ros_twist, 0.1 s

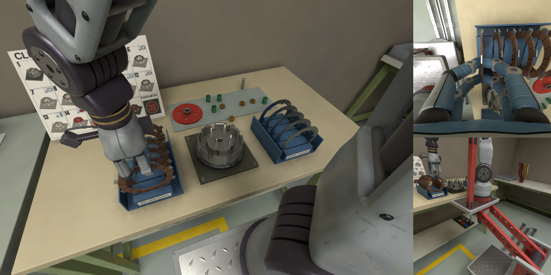R 538 235 1024, -1 0 -100, 100 0 -1, 0, tips 18 -6 146, 18 6 146, -18 6 146, -18 -6 146. Base. Head -19 49. Camera 287 165 1373, 62 -21 -76, -32 -95 0

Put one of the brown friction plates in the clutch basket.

twist: {linear: {x: 0.028, y: -0.037, z: 0.158}, angular: {x: 0.08, y: 0.52, z: -0.12}}
gripper: {position: 0.000}
thumb: {thumb_x: 0.000, thumb_y: 0.000, thumb_z: 0.000}
index: {index_x: 0.000, index_y: 0.000, index_z: 0.000}
middle: {middle_x: 0.000, middle_y: 0.000, middle_z: 0.000}
ring: {ring_x: 0.000, ring_y: 0.000, ring_z: 0.000}
cmd_vel: {linear: {x: 0.000, y: 0.000}, angular: {z: 0.00}}
head: {pan: 0.00, tilt: 0.00}
